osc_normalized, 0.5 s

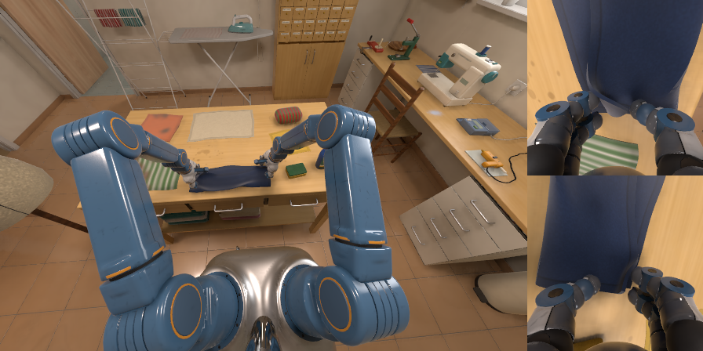R 572 -58 902, 21 29 -93, 95 15 26, 34, tips 0 -29 116, 15 27 118, -15 28 118. L 540 291 903, 25 1 -97, -97 -5 -25, 33, tips 0 29 116, 16 -27 117, -15 -27 117. Camera 52 -5 1613, 56 -4 -83, -7 -100 0

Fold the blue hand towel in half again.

[-0.044, 0.005, 0.164, 0.000, 0.000, 0.000, 0.40, 0.000, 0.000, 0.000, 0.000, 0.000, 0.000, 0.000, 0.000, 0.000, -0.041, -0.003, 0.168, -0.001, -0.014, 0.000, 0.41, 0.000, 0.000, 0.000, 0.000, 0.000, 0.000, 0.000, 0.000, 0.000]
